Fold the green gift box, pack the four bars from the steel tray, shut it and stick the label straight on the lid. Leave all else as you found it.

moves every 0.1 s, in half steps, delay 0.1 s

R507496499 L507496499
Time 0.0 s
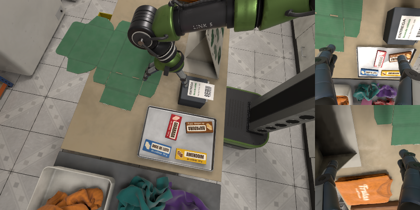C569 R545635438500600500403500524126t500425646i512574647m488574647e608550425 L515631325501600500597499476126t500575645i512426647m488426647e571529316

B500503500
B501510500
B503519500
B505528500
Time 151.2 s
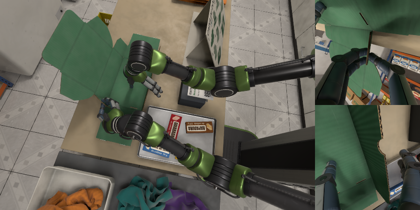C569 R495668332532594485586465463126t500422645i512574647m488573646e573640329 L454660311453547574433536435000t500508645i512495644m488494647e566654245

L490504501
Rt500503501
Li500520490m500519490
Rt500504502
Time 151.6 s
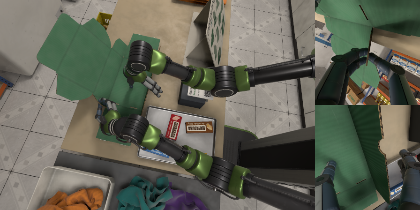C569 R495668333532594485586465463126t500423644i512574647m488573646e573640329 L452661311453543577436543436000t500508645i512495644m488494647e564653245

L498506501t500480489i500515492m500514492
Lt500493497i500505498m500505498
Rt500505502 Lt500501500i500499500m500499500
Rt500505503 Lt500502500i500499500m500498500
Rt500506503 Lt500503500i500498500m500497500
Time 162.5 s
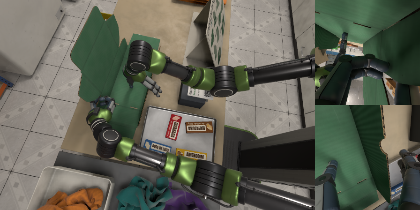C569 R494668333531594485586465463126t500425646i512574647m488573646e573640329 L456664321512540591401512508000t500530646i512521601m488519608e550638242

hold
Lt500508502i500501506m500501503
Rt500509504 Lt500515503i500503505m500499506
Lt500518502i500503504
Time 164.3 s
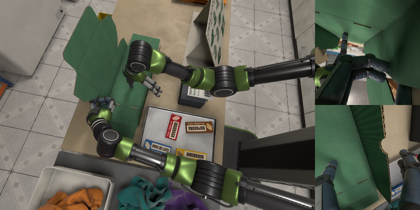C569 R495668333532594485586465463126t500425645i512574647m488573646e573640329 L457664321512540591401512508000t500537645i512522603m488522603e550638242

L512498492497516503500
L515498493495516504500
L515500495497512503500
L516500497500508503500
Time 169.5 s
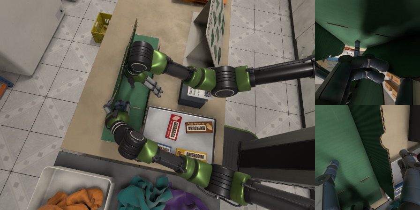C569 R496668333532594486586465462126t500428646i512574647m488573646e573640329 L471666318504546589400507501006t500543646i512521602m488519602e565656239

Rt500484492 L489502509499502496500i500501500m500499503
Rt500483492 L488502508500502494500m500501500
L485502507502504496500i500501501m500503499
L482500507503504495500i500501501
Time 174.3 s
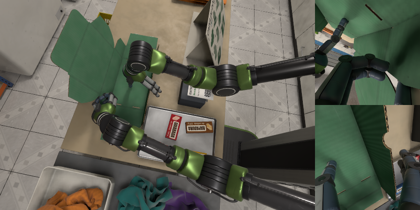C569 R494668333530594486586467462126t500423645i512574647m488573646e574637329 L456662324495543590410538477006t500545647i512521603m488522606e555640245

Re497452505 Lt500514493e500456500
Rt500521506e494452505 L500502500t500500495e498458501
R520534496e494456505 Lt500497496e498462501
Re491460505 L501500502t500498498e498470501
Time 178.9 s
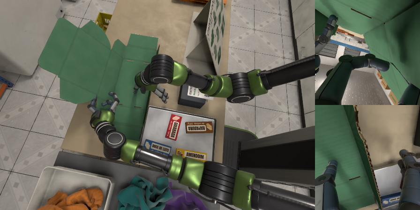C569 R502670326515599494594484470126t500425646i512574647m488573646e591643324 L458661321505527596403523499040t500561639i512522603m488485640e554629240

Lm500482504
Lm500486503
R501500502
R500510500
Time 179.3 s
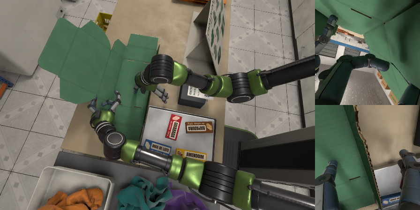C569 R502670326515599494594484470126t500425646i512574647m488573646e591643324 L458661321505527596403523499052t500561639i512522603m488463646e554629240

R500520500 Lm500499500
R499530498
R499532498
hold
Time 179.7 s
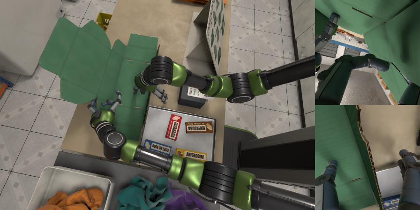C569 R501672327514599495594485470126t500425646i512574647m488573646e591643324 L458661321505527596403524499053t500561639i512522603m488459647e554629240

R502528499
hold
hold
hold
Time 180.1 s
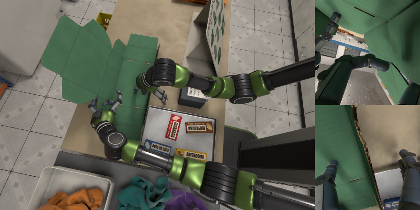C569 R501673326510599496595489469126t500426646i512574647m488573646e593645324 L458660321505527596403523499053t500561639i512522603m488459647e553628240

R502524499t500498499 Lt500496501
Lt500481505
Lt500483506
R502524499497498487500t500497499 Lt500484505
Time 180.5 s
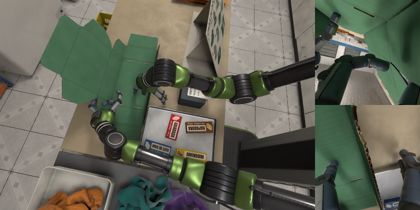C569 R501673326509600496595490469126t500426646i512574647m488573646e593645324 L458660321505527596403523499048t500556641i512522603m488459647e553628240

Lt500483504
Rt500496499 Lt500480502
Lt500477499
Lt500474495
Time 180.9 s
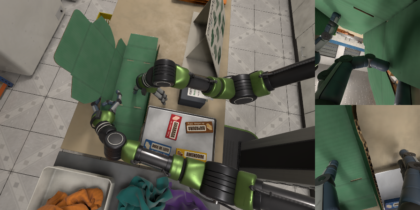C569 R501673326509600497595490469126t500426646i512574647m488573646e593645324 L458660320505527596403523498028t500535647i512522603m488459647e553628240

Rt500496498 Lt500479492i500500499
Lt500488493
Lt500498494i500503498
Rt500495498 Lt500507497i500505499
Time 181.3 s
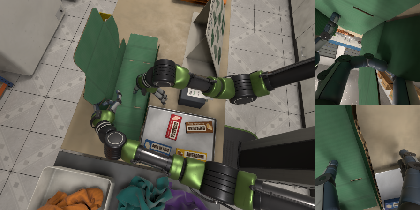C569 R501673326509600497595490469126t500426646i512574647m488573646e593645324 L458660321505527596403523498014t500520644i512519603m488459647e553628241

Lt500515499i500506499
R503522500
Lt500503506i500497502
Lt500493506i500496502
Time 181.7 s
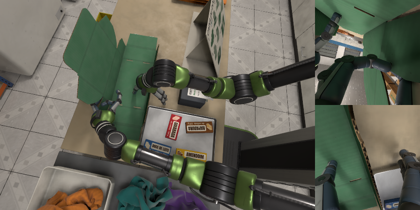C569 R501673326509600497595490469126t500424645i512574647m488573646e593645324 L458660321505527596403523499025t500534642i512525602m488459647e553628240

Li500497501
Rt500498499 Lt500493501
hold
hold
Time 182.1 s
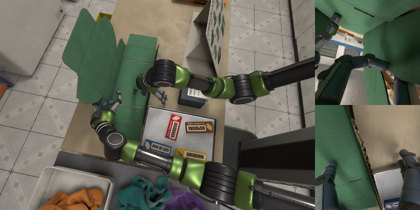C569 R501673326509600496595490469126t500424645i512574647m488573646e593645324 L458660320505527596403523498023t500530648i512521603m488459647e553628240

Li500501499
Rt500498500 L504500502498500501500
R501524502 L508502501500502503500i500501498
R501528502t500499500 L514502501500504506500
R501530502 L517502498501504507500
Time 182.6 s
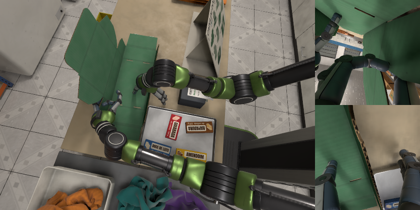C569 R501673326509600496595490469126t500424646i512574647m488573646e593645324 L458660320505527596403522498023t500530648i512522603m488459647e554629240

R503534500 L518502500501504507500
Rt500498499 L517502501501504507500
R504536502 L517502501501504507500
L517504501501504507500
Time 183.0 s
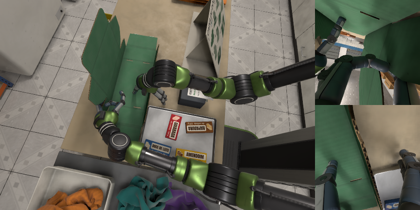C569 R501673326508600497595492469126t500425646i512574647m488573646e594645324 L462660320506527596402518501023t500530648i512522602m488459647e557633239

Rt500498499 L520506501502504509500
L520506501501504510500i500500502
L520506501499504508500i500499503
Rt500499499 L521504503498500507500i500499504
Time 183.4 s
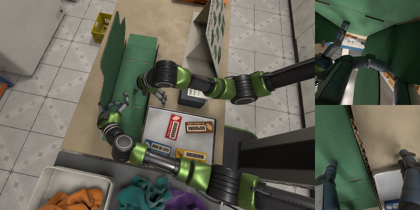C569 R501674326507600497595493469126t500425645i512574647m488573646e594646324 L465661319506527596401512503023t500531648i512522601m488459647e560636238

L523504502497498503500i500499504
L523506502497496503500
R503532500 L523506502493496501500i500500501
L523508502489496502500
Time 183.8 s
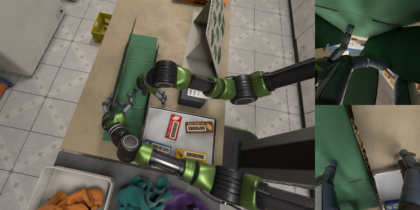C569 R501674326507600497595493469126t500425645i512574647m488573646e594646324 L469661319504529596400509501025t500532648i512521605m488459647e565641237

L521508503484496500500
Rt500499500 L520512501484496500500i500501496
L517510501486496499500i500502494
Li500502494
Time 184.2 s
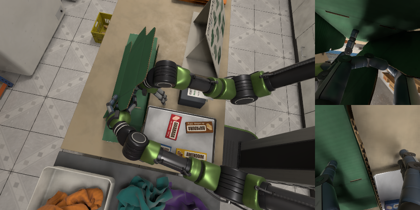C569 R501674326507600497595493469126t500425645i512574647m488573646e594646324 L473663319501537593400508498025t500532648i512521604m488459647e570645237

Li500501499
Li500500502
Rt500499500 Li500499503
Li500499503
Rt500499501 L503506500497500500500i500498503
L506508500494500500500i500498503
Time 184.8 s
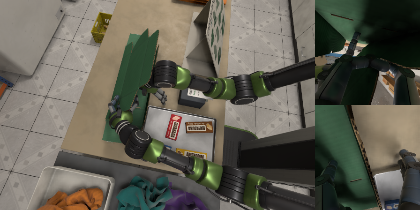C569 R501674326507600497595493469126t500425645i512574647m488573646e594646324 L474663319500540592400508497025t500533648i512522602m488459647e571645237

L508510501492500499500i500498503
L508510501489500499500i500499502
L511510501486498499500i500500501
Rt500499499 L513510502485498497500i500501498
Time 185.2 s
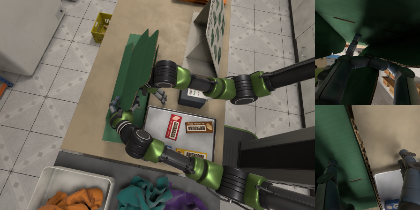C569 R500673326507600497595493469126t500425646i512574647m488573646e594646324 L475664319500543590400507497026t500533648i512520605m488459647e572646237

L514512504483498499500i500502496
Rt500499498 L515514505482498500500i500503494
L514516507482496500500
L511514506485496497500i500500499
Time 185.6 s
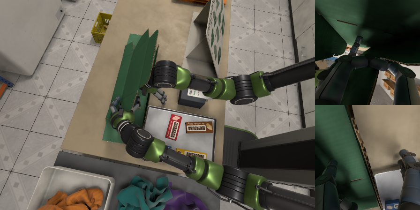C569 R500674326507600497595493469126t500425646i512574647m488573646e594646324 L476665318501546589400507497029t500536649i512521603m488459647e573646238

hold
L508514506
hold
Rt500500501
Li500496511
Li500491514
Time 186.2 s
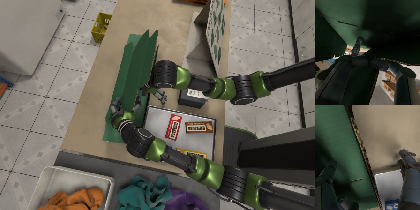C569 R500674326507600497595493469126t500425644i512574647m488573646e594646324 L476665318500548588400506497029t500536649i512521603m488459647e573646238

Li500489515
Li500488514
Rt500500501 Li500488514
Li500487513
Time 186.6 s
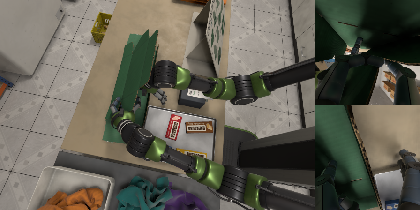C569 R500674326507600497595493469126t500425645i512574647m488573646e594646324 L476665318500548588400506497032t500536649i512516613m488459647e573646238

Li500486512
L507514505492498497500i500484511
Rt500501500 Li500483510
Li500482509
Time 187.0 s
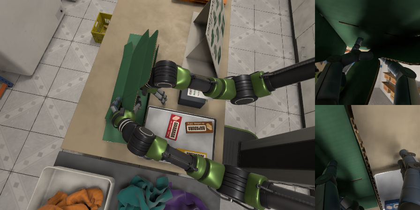C569 R500674326507600497595493469126t500424646i512574647m488573646e594646324 L476665318499550587400506496041t500537649i512499630m488459647e573646238

Li500481508
Li500481506
Li500484505
Li500488504
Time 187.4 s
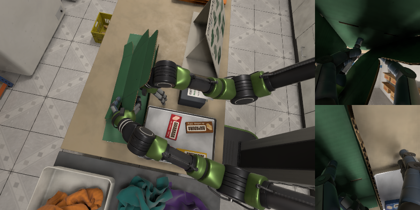C569 R500674326507600497595493469126t500424645i512574647m488573646e594646324 L476665318499550587400506496052t500537649i512476641m488459647e573646238

Rt500501500 L502512506i500491504
L497508505499498496500i500493503
Rt500502501 L490502506502498496500
L482500507505498496500
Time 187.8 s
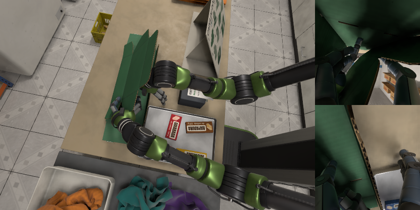C569 R500674326507600497595493469126t500424645i512574647m488573646e594646324 L476665318499550587400506496058t500536649i512463646m488459647e573646238

L480498507507500496500
L480498507506500495500
L481496506505500493500
L480494504
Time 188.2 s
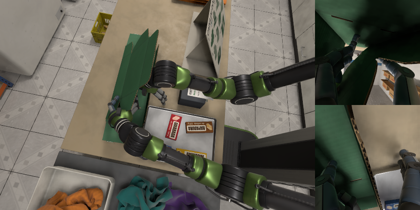C569 R500674326507600497595493469126t500424645i512574647m488573646e594646324 L473664319500546589400508496053t500530648i512461646m488459647e570644238

Rt500503501 L480492504503498495500
L480492504503498495500
Rt500503502 L480492504505498493500
L481494506503498492500
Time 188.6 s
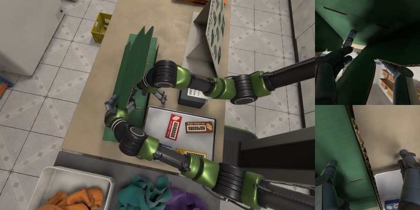C569 R500674326507600497595493469126t500424645i512574647m488573646e594646324 L470662320501544590401511495051t500528648i512461646m488459647e567642239

L483496504502496490500
L480496504499496490500
L480498504499494490500i500499500
Rt500503501 L478498506502494490500
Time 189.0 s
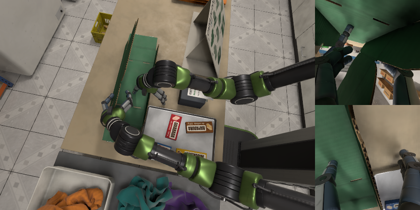C569 R500674326507600497595493469126t500425646i512574647m488573646e594646324 L467661320502543590402517494050t500527648i512461646m488459647e563638240

L480500504502494490500
L480502504502494490500
L480502504502494490500
L483504504502492490500
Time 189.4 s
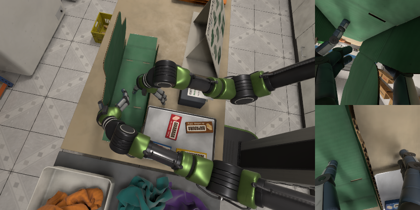C569 R500674326507600497595493469126t500425645i512574647m488573646e594646324 L463660321501541591403523491051t500527648i512460646m488459647e560635241

L483504504502492490500
L487504506501494492500
L488504505501496492500
L488504505499496493500
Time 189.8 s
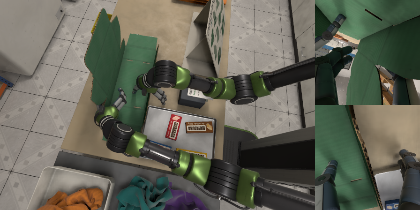C569 R500674326507600497595493469126t500425645i512574647m488573646e594646324 L460660322499540592405528487051t500527648i512460646m488459647e558632242

L488504505499494493500
L488504505499494493500
L488504505499494493500
L487506503
